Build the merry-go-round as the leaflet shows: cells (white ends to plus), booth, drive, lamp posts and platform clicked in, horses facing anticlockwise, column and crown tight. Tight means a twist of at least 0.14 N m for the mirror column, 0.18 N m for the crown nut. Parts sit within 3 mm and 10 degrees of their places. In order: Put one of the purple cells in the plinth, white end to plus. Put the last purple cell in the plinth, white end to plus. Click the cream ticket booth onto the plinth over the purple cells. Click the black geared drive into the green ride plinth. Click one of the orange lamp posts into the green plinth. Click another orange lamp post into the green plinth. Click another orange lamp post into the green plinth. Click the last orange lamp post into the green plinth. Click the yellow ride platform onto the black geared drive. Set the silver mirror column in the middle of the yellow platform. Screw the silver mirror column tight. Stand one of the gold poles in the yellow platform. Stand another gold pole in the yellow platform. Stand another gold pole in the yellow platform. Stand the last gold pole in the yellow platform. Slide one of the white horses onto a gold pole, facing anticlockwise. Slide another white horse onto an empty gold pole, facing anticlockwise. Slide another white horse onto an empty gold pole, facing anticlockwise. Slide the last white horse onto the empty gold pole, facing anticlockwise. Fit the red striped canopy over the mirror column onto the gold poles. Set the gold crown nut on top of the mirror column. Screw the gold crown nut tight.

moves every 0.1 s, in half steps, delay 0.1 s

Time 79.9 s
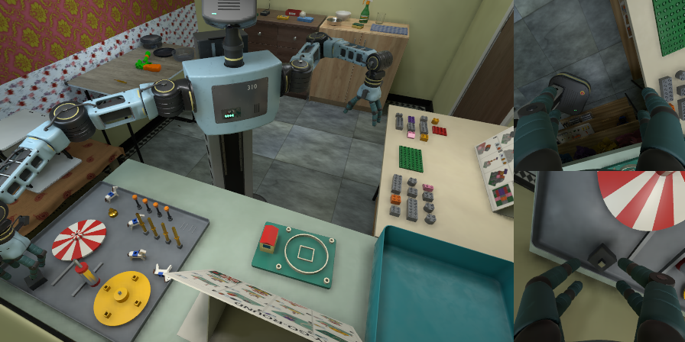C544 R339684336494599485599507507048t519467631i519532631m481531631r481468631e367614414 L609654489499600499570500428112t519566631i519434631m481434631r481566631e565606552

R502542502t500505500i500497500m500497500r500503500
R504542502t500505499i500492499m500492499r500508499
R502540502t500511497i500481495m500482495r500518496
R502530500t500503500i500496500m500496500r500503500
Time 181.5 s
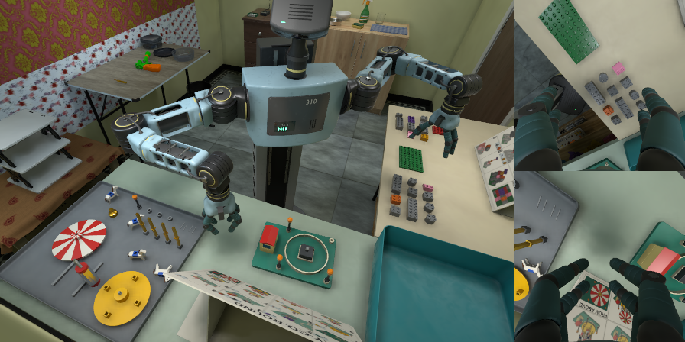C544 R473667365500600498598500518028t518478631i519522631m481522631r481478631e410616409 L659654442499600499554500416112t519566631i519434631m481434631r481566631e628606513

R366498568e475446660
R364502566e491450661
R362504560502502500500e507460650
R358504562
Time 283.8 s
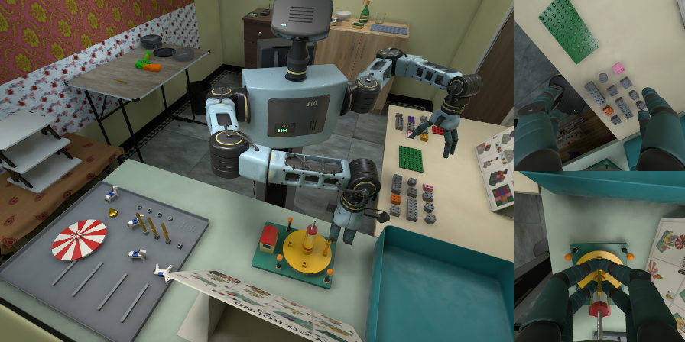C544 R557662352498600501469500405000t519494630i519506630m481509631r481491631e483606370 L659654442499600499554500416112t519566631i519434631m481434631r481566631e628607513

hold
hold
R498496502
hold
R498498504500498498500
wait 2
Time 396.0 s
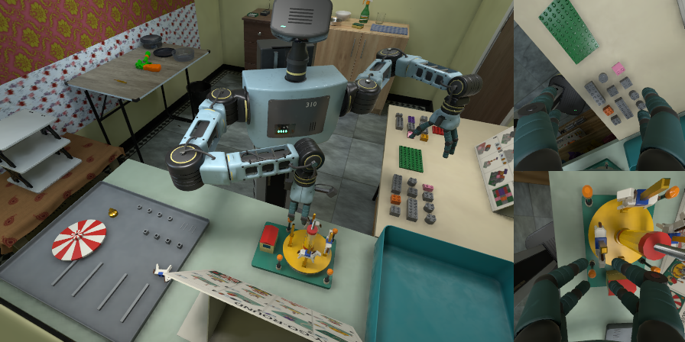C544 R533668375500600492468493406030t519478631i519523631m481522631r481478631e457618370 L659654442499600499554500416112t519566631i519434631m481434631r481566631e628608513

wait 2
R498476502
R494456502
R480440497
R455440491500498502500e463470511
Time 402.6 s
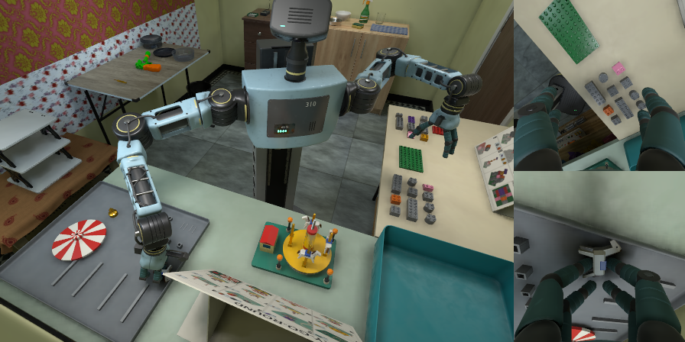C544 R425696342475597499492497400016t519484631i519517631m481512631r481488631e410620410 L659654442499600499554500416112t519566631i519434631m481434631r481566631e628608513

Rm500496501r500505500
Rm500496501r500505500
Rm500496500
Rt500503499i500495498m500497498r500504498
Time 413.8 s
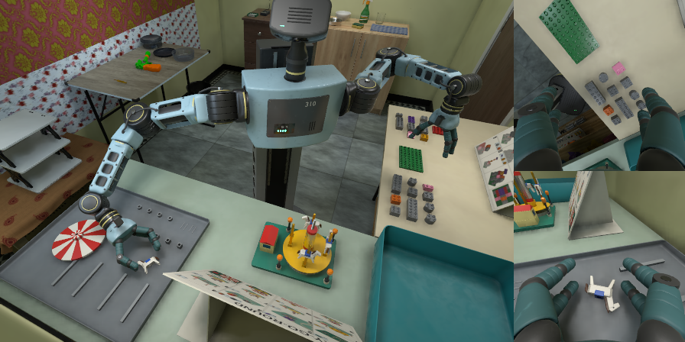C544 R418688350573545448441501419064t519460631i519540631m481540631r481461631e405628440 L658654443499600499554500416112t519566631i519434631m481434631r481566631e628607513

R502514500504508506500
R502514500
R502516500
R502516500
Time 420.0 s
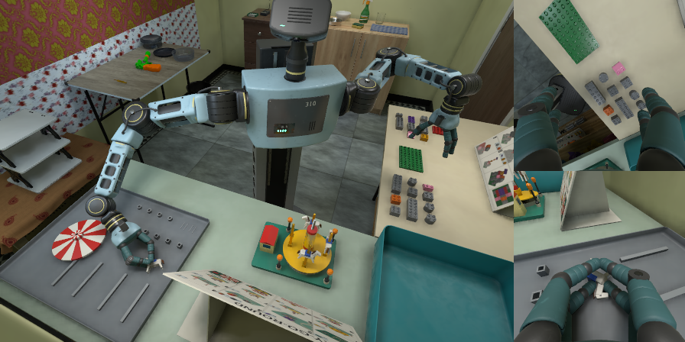C544 R418694350568549446437501422000t519495631i519506631m481512630r481488631e405627439 L658654443499600499554500416112t519566631i519434631m481434631r481566631e628607513

R500482500e501506512
R500476500e503508520
R500472500
R500474500
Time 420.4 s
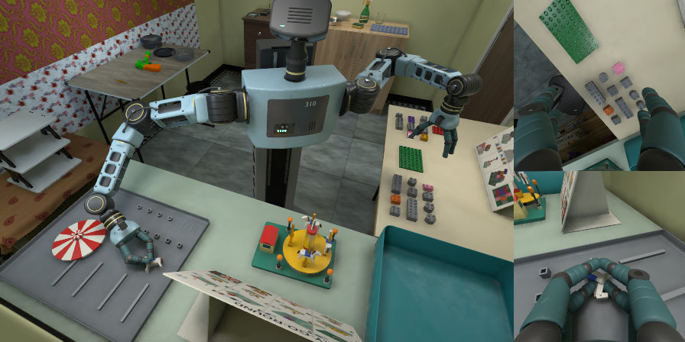C544 R418691349568549446437501422000t519495631i519506631m481512630r481488631e405627440 L658654443499600499554500416112t519566631i519434631m481434631r481566631e628607513

R502482500
hold
hold
hold
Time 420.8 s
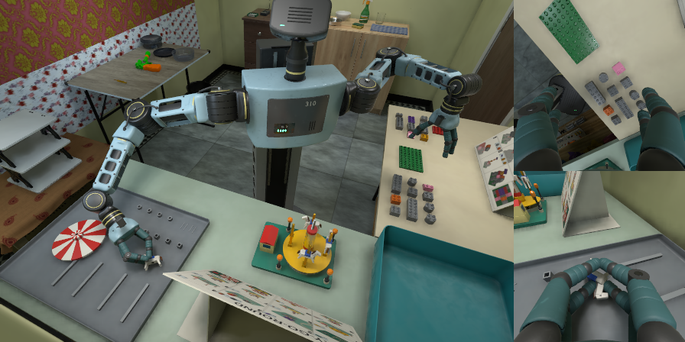C544 R418689349568549446437501422000t519495631i519506631m481512630r481488631e405627442 L658654443499600499554500416112t519566631i519434631m481434631r481566631e628607513

R500498500
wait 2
R498488502507498510500
R496478502517494519500
R494472506533488536500
R494474506546482549500
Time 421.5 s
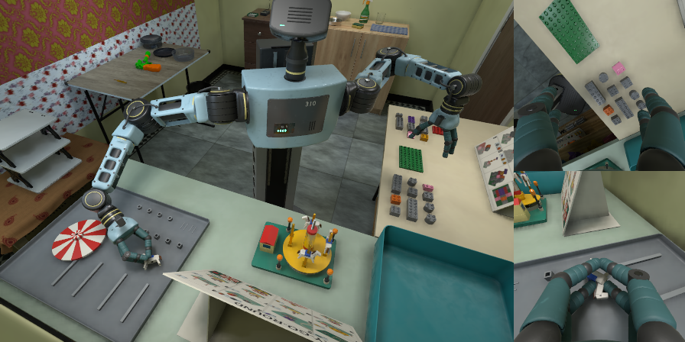C544 R417687350567553448438501421000t519495631i519506631m481512630r481488631e405626442 L658654443499600499554500416112t519566631i519434631m481434631r481566631e628607513

R494480504554478558500m500483492
R494486500559474562500
R494490498563474562500
R494494498564472560500
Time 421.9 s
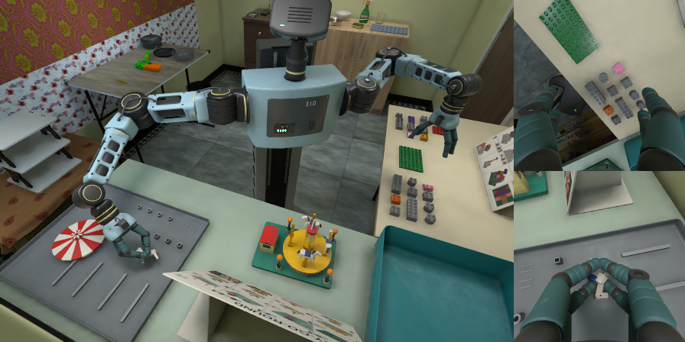C544 R416684351552581473446506416000t519495631i519506631m481512630r481488631e404618437 L658654443499600499554500416112t519566631i519434631m481434631r481566631e628607513

R494496500566472557500
R496498500566470555500
R496498502568470553500
R496500502570470551500
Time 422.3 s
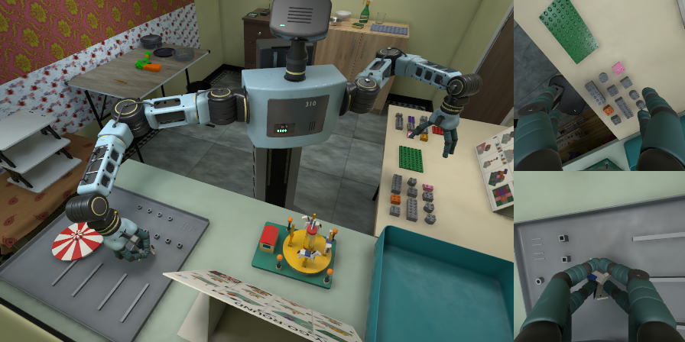C544 R414684352520597515457522412000t519495631i519506631m481512630r481488631e407615416 L658654442499600499554500416112t519566631i519434631m481434631r481566631e628607513

R494502504574470549500e561498365
R494506506572472547500
R494510506559478538500
R496514504542484527500
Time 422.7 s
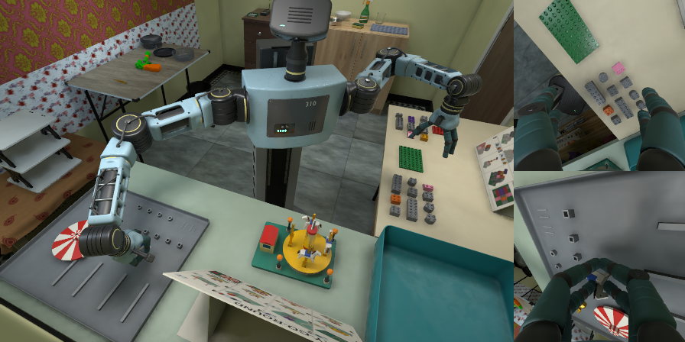C544 R413685353494588548462542418000t519495631i519506631m481512630r481488631e414616400 L658654442499600499554500416112t519566631i519434631m481434631r481566631e628607513

R498524502525490514500
R500530502
R500526500504498504500
R500516502
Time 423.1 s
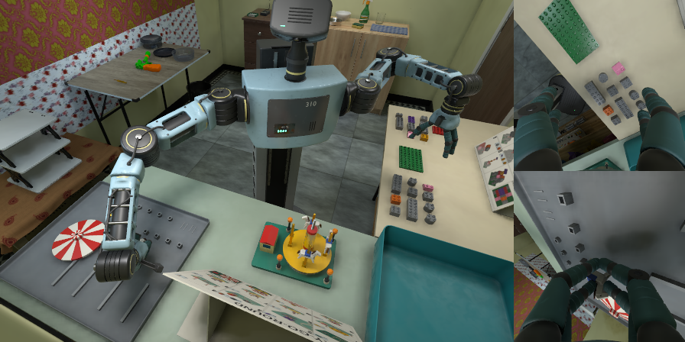C544 R412688353480576562462553424000t519495631i519506631m481512630r481488631e422618391 L659654442499600499554500416112t519566631i519434631m481434631r481566631e628607513

hold
R498502502
hold
hold
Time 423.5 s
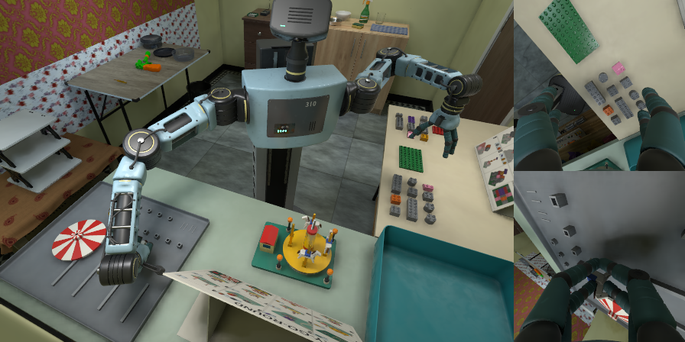C544 R412690353479575563461553424000t519495631i519506631m481512630r481488631e423619390 L659654442499600499554500416112t519566631i519434631m481434631r481566631e628607513

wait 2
R500500502500500498500
R502504502
R502506502
R500508502500500498500
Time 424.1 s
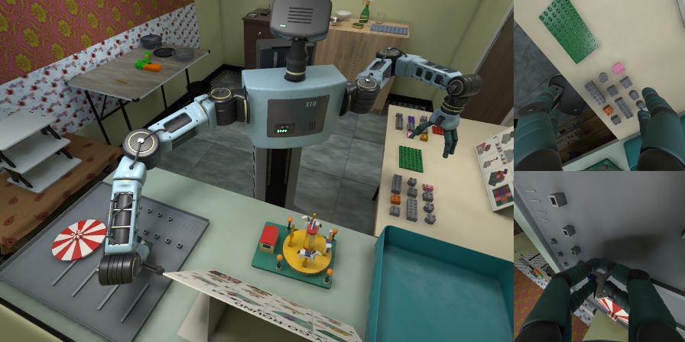C544 R412690353480575563462553424000t519495631i519506631m481512630r481488631e423620390 L659654442499600499554500416112t519566631i519434631m481434631r481566631e628607513

R498508502
R498508502
R498508502
R500508502
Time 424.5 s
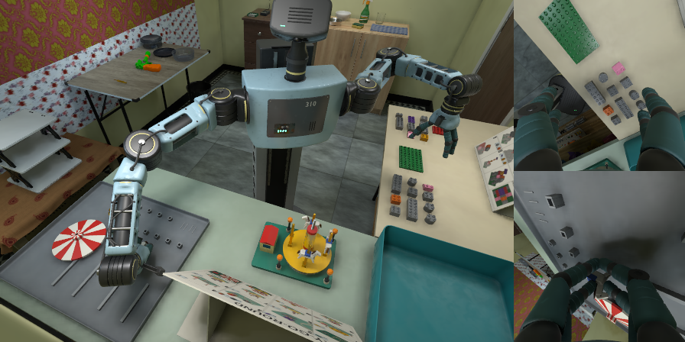C544 R412692353480575563462553424000t519495631i519506631m481512630r481488631e424620389 L659654442499600499554500416112t519566631i519434631m481434631r481566631e628607513

R500506502
R500504500
R500502500
Rm500483492
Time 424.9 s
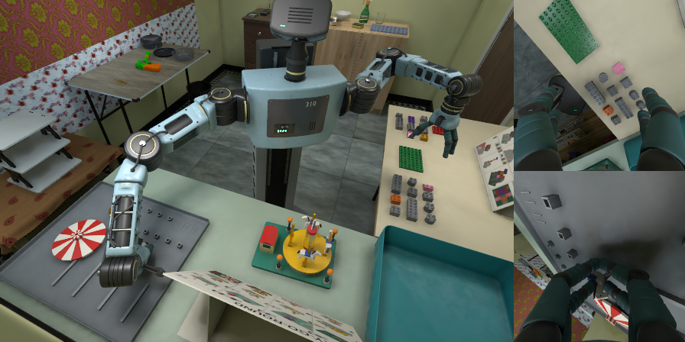C544 R412693353480575563462553424000t519495631i519506631m481512630r481488631e424621389 L659654442499600499554500416112t519566631i519434631m481434631r481566631e628607513

R500500502
hold
R498498502
hold
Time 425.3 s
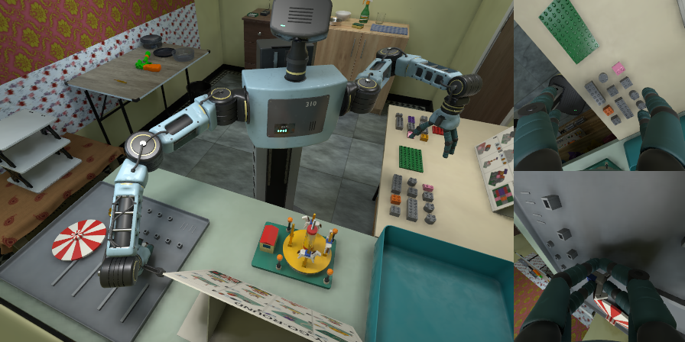C544 R412693353480575563462553424000t519495631i519506631m481512630r481488631e424621389 L659654442499600499554500416112t519566631i519434631m481434631r481566631e628607513

hold
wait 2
Rt500506496i500488493m500489495r500512494
Rt500493499i500504498m500501499r500500498
R500500504t500484500i500515500m500509501r500491500
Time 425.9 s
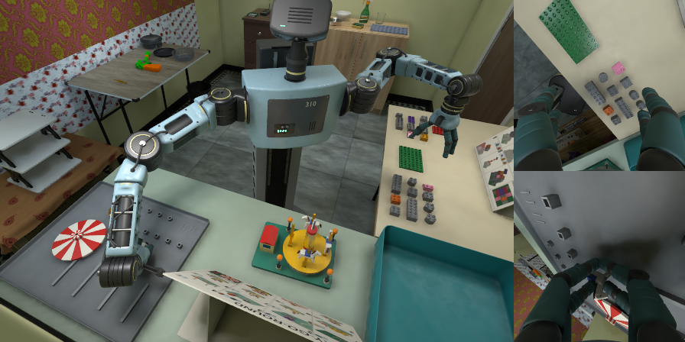C544 R412693353480575563462553424000t519495631i519506631m481512630r481488631e424621389 L659654442499600499554500416112t519566631i519434631m481434631r481566631e628607513

Rt500484500i500516500m500510501r500490500
Rt500489501i500513501m500510501r500490501
R500498502m500505501r500495501
Rm500501500
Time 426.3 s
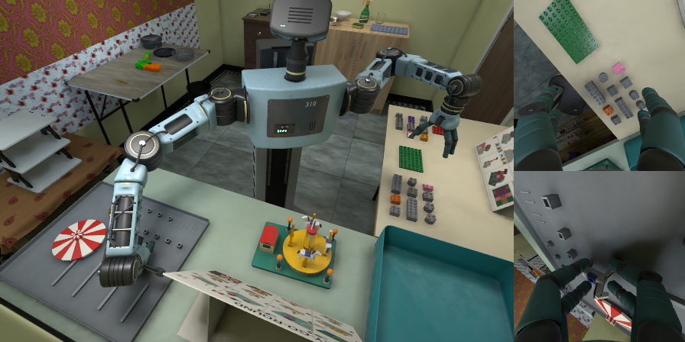C544 R412693353480575563462553424024t519479631i519519631m481521631r481479631e424621389 L658654442499600499554500416112t519566631i519434631m481434631r481566631e628607513

Ri500503500r500501500
R500498502r500501500
R500496502i500503501
hold
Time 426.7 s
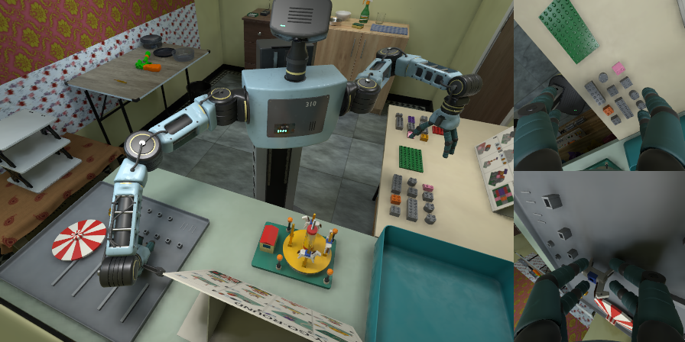C544 R412693353480575563462553424027t519478631i519521631m481522631r481478631e424621389 L659654442499600499554500416112t519566631i519434631m481434631r481566631e628607513

hold
hold
hold
R507480481498494498500t500498500i500503500m500502500r500498500
R511462463495484492500
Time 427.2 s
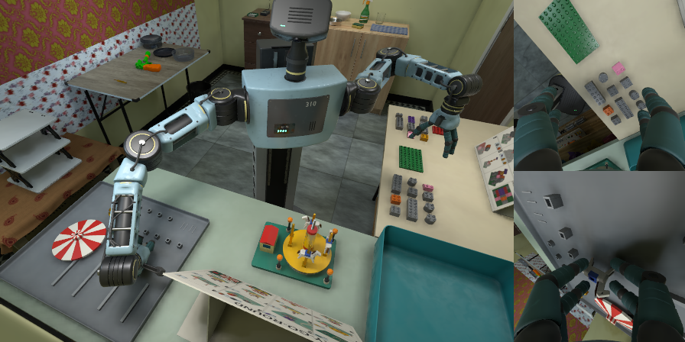C544 R412692353480575563462553424028t519478631i519523631m481522631r481478631e424621390 L659654442499600499554500416112t519566631i519434631m481434631r481566631e628607513

R513450457487462483500t500498500i500502500
R508448465480440471500i500500499
R497456482475424466500i500499500
R490462495473416462500
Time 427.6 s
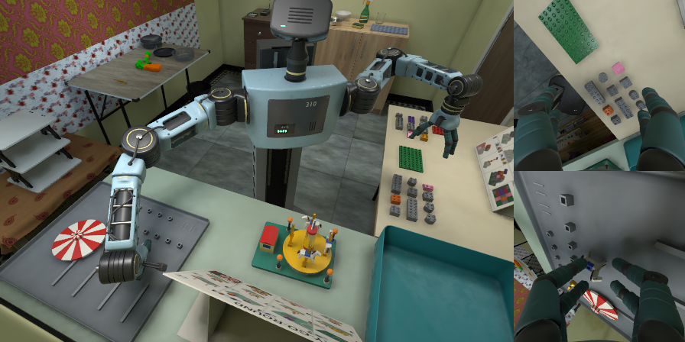C544 R414684346475583549492549413033t519476631i519525631m481524631r481476631e420616393 L659654442499600499554500416112t519566631i519434631m481434631r481566631e628607513

R482470503473414460500
R478474508473414460500
R477480512473414460500
R475484514473416460500
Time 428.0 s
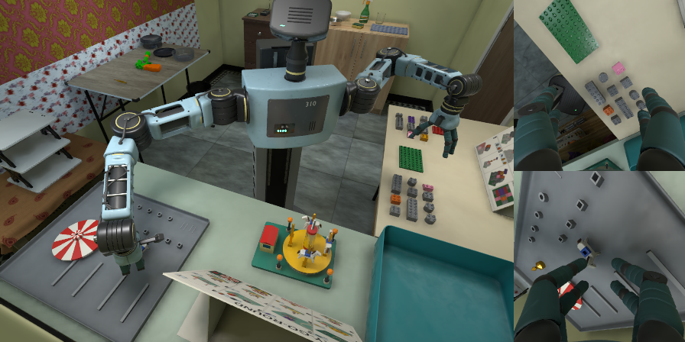C544 R411680347478594524544532416032t519476631i519524631m481524631r481476631e411614407 L658654442499600499554500416112t519566631i519434631m481434631r481566631e628607513

R473488516473416460500
R471492518473418462500
R473498516478430468500
R479502514482448477500
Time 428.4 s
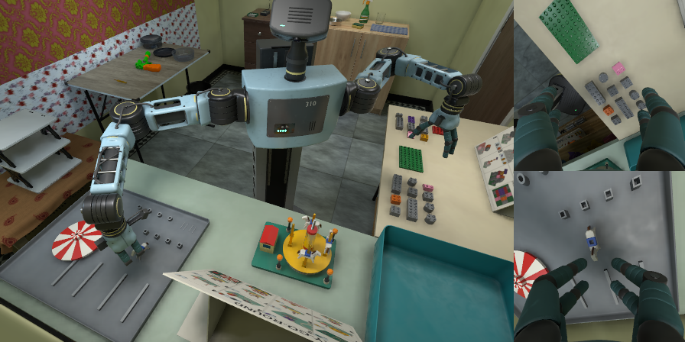C544 R407679348491599505578510439032t519476631i519524631m481524631r481476631e406615419 L658654442499600499554500416112t519566631i519434631m481434631r481566631e628607513

R487502509491470487500
R492502505495484492500
R498500502
hold
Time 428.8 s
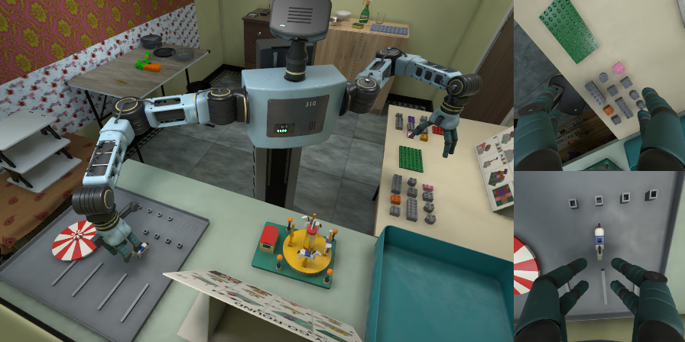C544 R405680349499600498589500454032t519476631i519524631m481524631r481476631e405616425 L658654443499600499554500416112t519566631i519434631m481434631r481566631e628607513

hold
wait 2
R502510498t500505500i500495500m500495500r500505500
R502522496
R502538496t500502500i500498500m500498500r500502500
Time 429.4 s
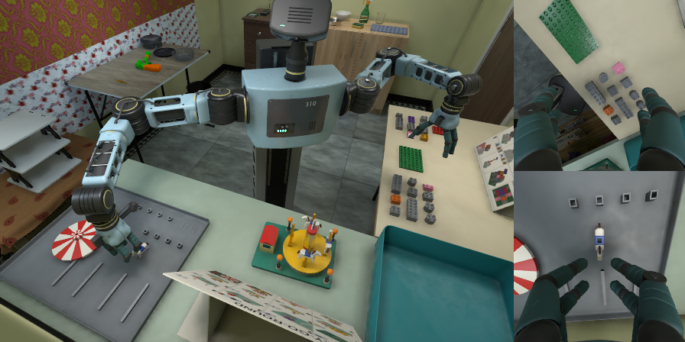C544 R405680349500600498589500454028t519478631i519522631m481522631r481478631e405616425 L658654443499600499554500416112t519566631i519434631m481434631r481566631e628607513

R502544498t500504499i500493498m500494499r500507498
R500538500t500501500i500499500m500499500r500501500
R500526498500500500500
hold
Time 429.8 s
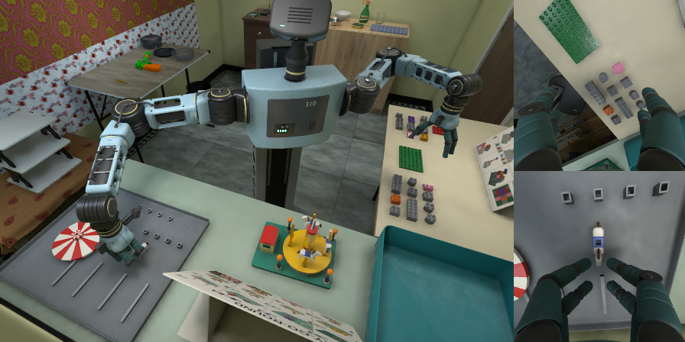C544 R405687349500600499589500454020t519482631i519518631m481518631r481482631e405616424 L658654442499600499554500416112t519566631i519434631m481434631r481566631e628607513

hold
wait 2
Rt500505500i500495500m500496500r500505500
hold
Rt500505500i500494500m500496500r500505500
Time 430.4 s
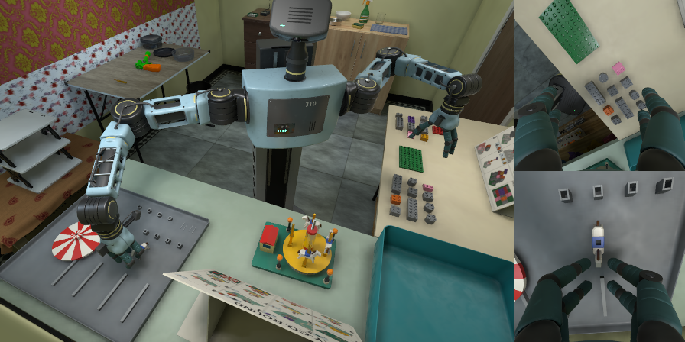C544 R405688348500600499589500454018t519483631i519517631m481518631r481483631e405616423 L658654442499600499554500416112t519566631i519434631m481434631r481566631e628607513

Rt500505500i500494500m500496500r500505500
Rt500505500i500495500m500496500r500505500
Rt500505500i500494500m500496500r500505500
Rt500501500i500499500m500496500r500505500
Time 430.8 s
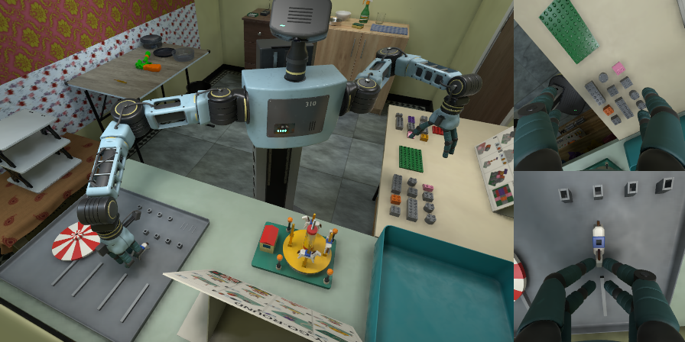C544 R405688348500600499589500454007t519488631i519512631m481514631r481488631e405616423 L658654442499600499554500416112t519566631i519434631m481434631r481566631e628607513

Rm500496500r500505500
Rm500496500r500505500
Rm500496500
Rm500496500
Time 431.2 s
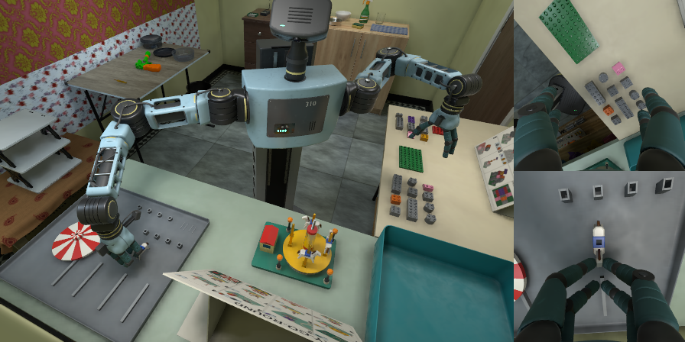C544 R405688348500600499589500454007t519489632i519512632m481509631r481493631e405616423 L658654442499600499554500416112t519566631i519434631m481434631r481566631e628607513

Rt500502499i500497499m500499500
Rt500506498i500491497m500494497r500508497
Rt500510496i500485493m500488494r500514493
Rt500512495i500482491m500484492r500517491
Rt500511495m500485492
hold
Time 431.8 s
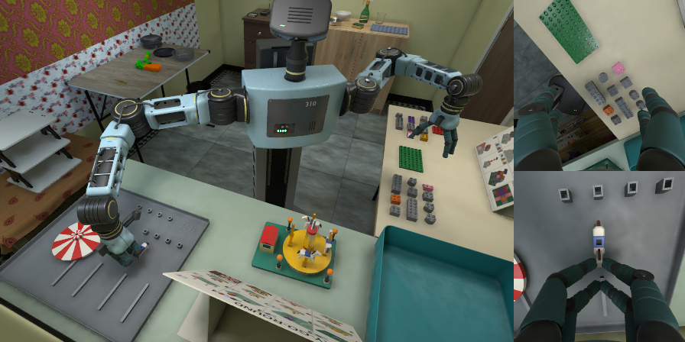C544 R405688348500600499589500454004t519490631i519510631m481507631r481496631e405616423 L658654442499600499554500416112t519566631i519434631m481434631r481566631e628607513

Ri500483492
hold
hold
R500492502
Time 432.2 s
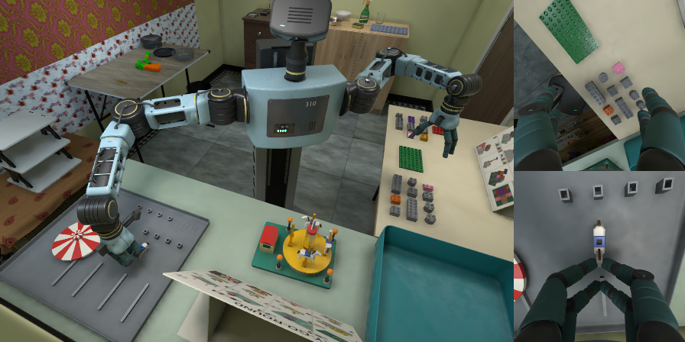C544 R405688348500600499589500454003t519491631i519510631m481507630r481496631e405616423 L658654442499600499554500416112t519566631i519434631m481434631r481566631e628607513

R500486502
R500476502
R500470504
R500468502
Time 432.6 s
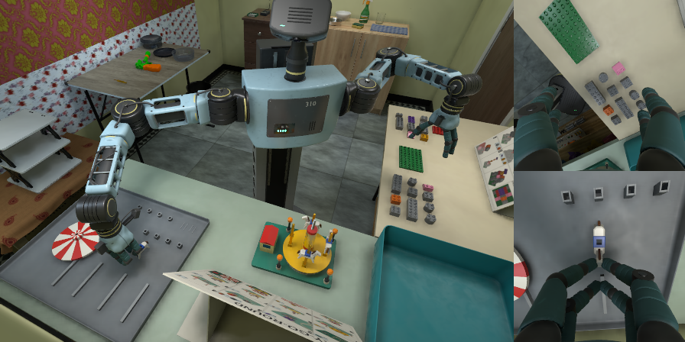C544 R405686348500600499589500454003t519491631i519510631m481507630r481496631e405616423 L658654442499600499554500416112t519566631i519434631m481434631r481566631e628607513

R500474502
R500484500
hold
hold
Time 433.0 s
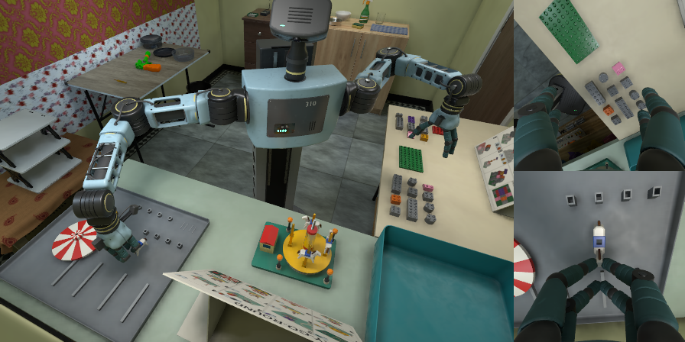C544 R405682349500600499589500454003t519491631i519510631m481507630r481496631e405615424 L658654443499600499554500416112t519566631i519434631m481434631r481566631e628607513

hold
R508476499
R518452499
R542426499500498500500
R566412501
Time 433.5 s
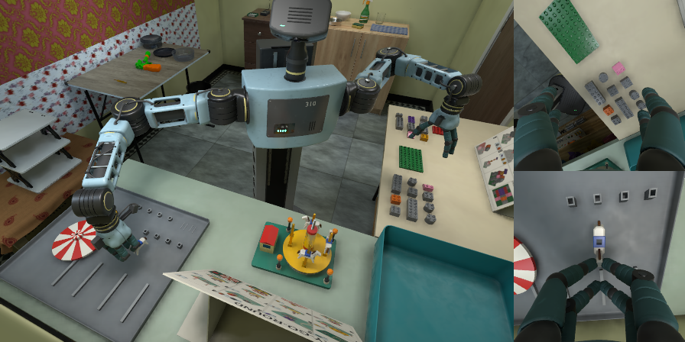C544 R406679348500600499589500454003t519491631i519510631m481507630r481496631e405615424 L658654442499600499554500416112t519566631i519434631m481434631r481566631e628607513

R592412503502496500500
R608418502
R621432503502496500500
R626442501502496498500
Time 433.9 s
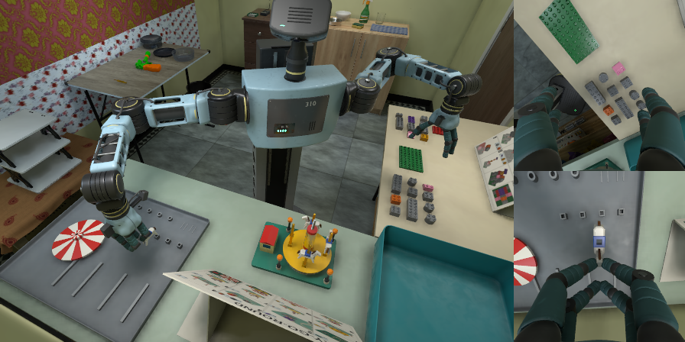C544 R418665349499600499590500456003t519491631i519510631m481507630r481496631e405614424 L658654443499600499554500416112t519566631i519434631m481434631r481566631e628607513

R632450499502494498500
R636454498502494498500
R640460502502492498500e520478440 Le498500500
R641464506500492498500e524476436
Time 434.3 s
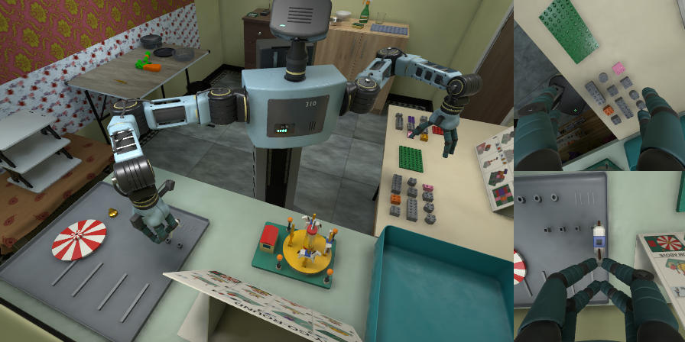C544 R439657349499600499591500458003t519491631i519510631m481507630r481496631e407613417 L658654442499600499554500416112t519566631i519434631m481434631r481566631e628607513

R643468508500492496500e529466434
R643472506502492496500e537468425
R642476502502492496500
R642482500502492498500
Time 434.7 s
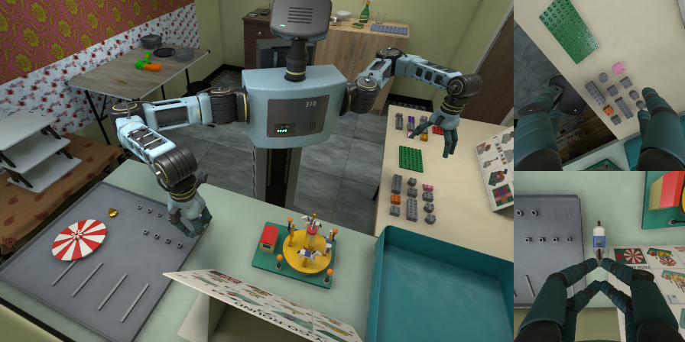C544 R461651350500600499592500462003t519491631i519510631m481507630r481496631e411608407 L659654442499600499554500416112t519566631i519434631m481434631r481566631e628607513

R642486500500492496500
R642488500500492496500
R642490502500494496500e579470420
R642490502500494496500e589470421
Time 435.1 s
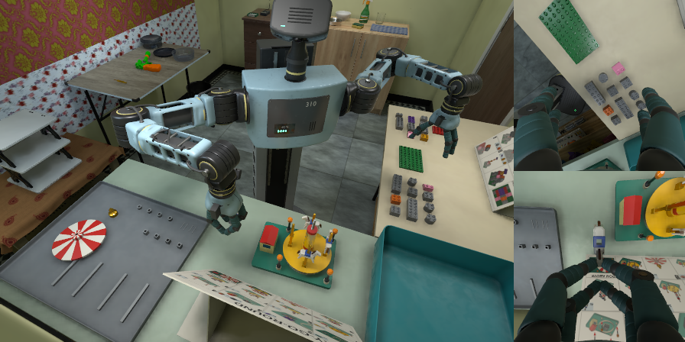C544 R487648350501600500594499466003t519491631i519510631m481507630r481496631e424603390 L659654442499600499554500416112t519566631i519434631m481434631r481566631e628607513

R642492502500494496500e595472427
R638494500500494496500e598476435
R630500501
R614508502500496498500
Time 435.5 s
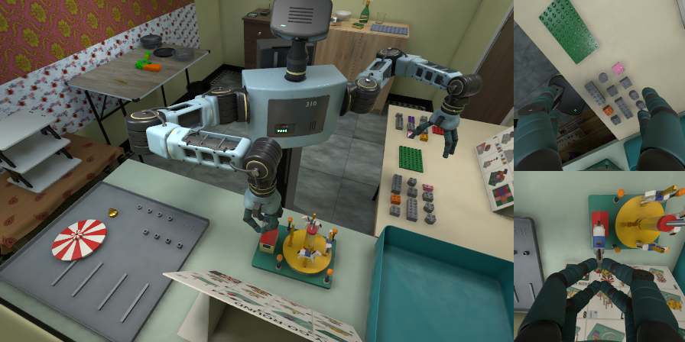C544 R506647350501600500595499469003t519491631i519510631m481507630r481496631e436599381 L659654442499600499554500416112t519566631i519434631m481434631r481566631e628607513

R584516502
R550522502
R522528500
R506530502
